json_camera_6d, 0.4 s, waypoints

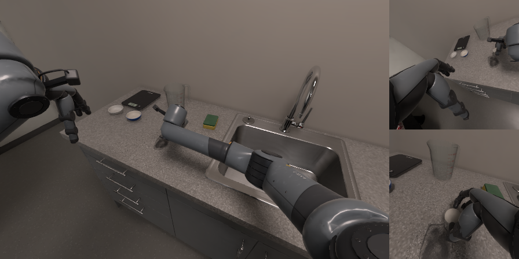R -109 1 820, -41 60 69, 49 -49 72, 23, tips 17 19 108, 26 73 109, 6 44 67, -13 41 60. L -302 -17 429, 0 77 64, 31 60 -73, 96, tips 17 13 122, 29 -106 123, 6 -107 125, -18 -107 121. Camera 560, 0 -77 -64
{"right": {"position": [-0.109, 0.001, 0.820], "rotation": [-0.768, -0.633, 0.095, 0.495, -0.493, 0.715], "gripper": 0.023, "thumb": [0.017, 0.019, 0.108], "index": [0.026, 0.073, 0.109], "middle": [0.006, 0.044, 0.067], "ring": [-0.013, 0.041, 0.060]}, "left": {"position": [-0.302, -0.017, 0.429], "rotation": [0.950, -0.200, 0.242, 0.314, 0.605, -0.732], "gripper": 0.096, "thumb": [0.017, 0.013, 0.122], "index": [0.029, -0.106, 0.123], "middle": [0.006, -0.107, 0.125], "ring": [-0.018, -0.107, 0.121]}}

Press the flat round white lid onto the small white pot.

{"right": {"position": [-0.110, 0.010, 0.828], "rotation": [-0.768, -0.632, 0.097, 0.495, -0.492, 0.716], "gripper": 0.008, "thumb": [0.018, 0.024, 0.107], "index": [0.026, 0.067, 0.107], "middle": [0.006, 0.045, 0.065], "ring": [-0.013, 0.042, 0.058]}, "left": {"position": [-0.302, -0.017, 0.429], "rotation": [0.949, -0.200, 0.242, 0.314, 0.605, -0.732], "gripper": 0.096, "thumb": [0.017, 0.013, 0.122], "index": [0.029, -0.106, 0.123], "middle": [0.006, -0.107, 0.125], "ring": [-0.018, -0.107, 0.121]}}
